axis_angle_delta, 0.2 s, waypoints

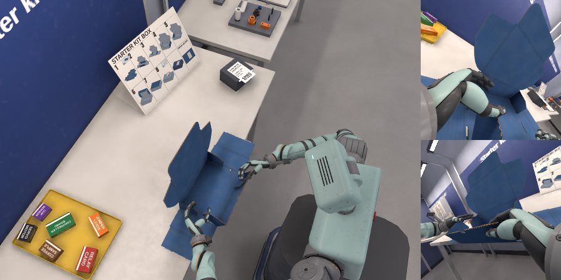R 402 -88 846, 6 98 -21, 97 -1 24, 4, tips 12 47 102, 18 62 105, 4 65 105. L 524 100 888, -6 -99 -11, -99 5 12, 48, tips 13 -9 104, 18 -69 105, 3 -70 105. Base. Camera 321 509 2137, 19 -47 -86, -92 -38 0

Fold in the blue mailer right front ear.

right position: 0.2 0.1 0.0; rotation: -0.05 1.00 0.00 2.2; gripper: 0.0; thumb: 0.6 2.0 -1.1; index: -0.2 -1.3 -0.3; middle: 0.0 -1.2 -0.3
left position: 0.2 0.1 -0.7; rotation: -0.36 0.85 0.39 0.7; gripper: 4.8; thumb: -0.2 0.0 0.0; index: 0.0 0.0 0.0; middle: -0.3 0.0 0.0
base: 0.0 0.0 0.0
